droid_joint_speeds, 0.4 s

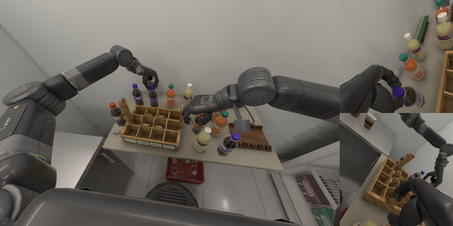R joints 94 49 -86 129 91 -55 0, 335 -55 1124, 10 2 -100, 17 98 3, 34, tips 14 23 124, 24 71 125, 6 71 125, -10 40 66, -22 39 60. L joints 81 43 -76 83 86 -61 -5, 575 177 1086, 0 0 -100, -73 68 0, 20, tips 15 -30 124, 24 -65 125, 6 -65 125, -10 -40 61, -20 -39 55. Torso joints 395. Head 7 50. Camera 69 9 1483, 64 8 -77, 12 -99 0

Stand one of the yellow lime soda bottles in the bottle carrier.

[-0.07, 0.37, 0.06, 0.00, 0.32, -0.10, -0.30, 0.65, 0.000, 0.000, 0.000, 0.000, 0.000, 0.000, 0.000, 0.000, 0.000, 0.000, 0.000, 0.000, 0.000, 0.000, 0.000, 0.00, 0.00, 0.00, -0.01, 0.00, 0.00, 0.00, 0.95, 0.001, -0.003, -0.001, 0.000, 0.000, 0.000, 0.000, 0.003, -0.003, 0.000, -0.001, -0.008, -0.002, -0.001, -0.007, 0.000, 0.00, 0.00]
